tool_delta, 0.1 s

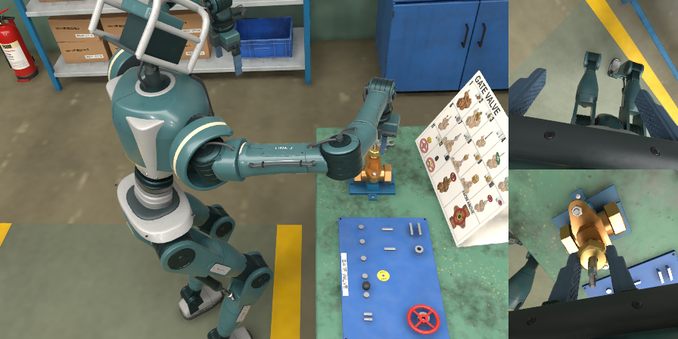R 248 1054 1055, 0 100 0, 95 0 -31, 32. L -165 909 1328, 0 100 0, 53 0 -85, 110. Base. Camera 1196, -7 72 69, 100 9 0

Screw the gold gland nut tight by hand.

R501500501500500554492 L500500500 B500500500
